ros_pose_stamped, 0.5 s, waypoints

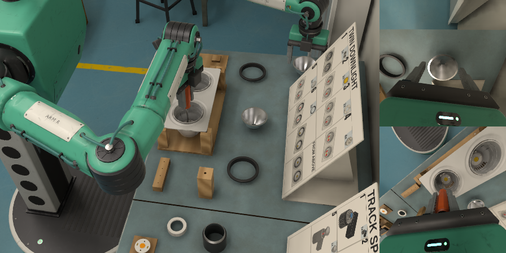R 492 -58 950, -1 -1 -100, 41 91 -1, 25. L 807 251 852, 0 0 -100, 98 -17 0, 87. Base. Camera 738 -957 1868, -18 65 -74, 98 19 -6
right_pose: {position: {x: 0.4915, y: -0.0580, z: 0.9496}, orientation: {x: -0.210, y: -0.978, z: 0.005, w: 0.003}}
right_gripper: {position: 0.0247}
left_pose: {position: {x: 0.8067, y: 0.2510, z: 0.8524}, orientation: {x: -0.766, y: -0.643, z: 0.000, w: 0.000}}
left_gripper: {position: 0.0865}
base: {forward: 0.0000, left: 0.0000, turn_left: 0.000}

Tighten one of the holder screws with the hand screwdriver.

right_pose: {position: {x: 0.4914, y: -0.0579, z: 0.9447}, orientation: {x: -0.210, y: -0.978, z: 0.005, w: 0.003}}
right_gripper: {position: 0.0000}
left_pose: {position: {x: 0.8067, y: 0.2509, z: 0.8523}, orientation: {x: -0.766, y: -0.643, z: 0.000, w: 0.001}}
base: {forward: 0.0000, left: 0.0001, turn_left: 0.000}
